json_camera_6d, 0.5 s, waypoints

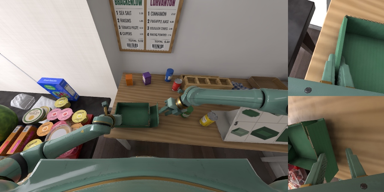R 116 99 571, -53 49 69, 85 32 42, 39. L -175 125 604, -1 1 100, 100 3 1, 6. Base. Head 0 54. Camera 589, 0 -58 -81
{"right": {"position": [0.116, 0.099, 0.571], "rotation": [0.020, -0.811, 0.585, 0.847, 0.325, 0.421], "gripper": 0.039}, "left": {"position": [-0.175, 0.125, 0.604], "rotation": [0.026, -1.000, 0.009, 1.000, 0.026, 0.007], "gripper": 0.006}, "base": [0.000, 0.000, 0.000], "head": [-0.001, 0.948]}

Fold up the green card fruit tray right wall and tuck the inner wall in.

{"right": {"position": [0.089, 0.099, 0.575], "rotation": [0.014, -0.812, 0.584, 0.714, 0.416, 0.562], "gripper": 0.039}, "left": {"position": [-0.175, 0.126, 0.607], "rotation": [0.028, -1.000, 0.011, 1.000, 0.028, 0.011], "gripper": 0.005}, "base": [0.000, 0.000, 0.000], "head": [-0.001, 0.947]}
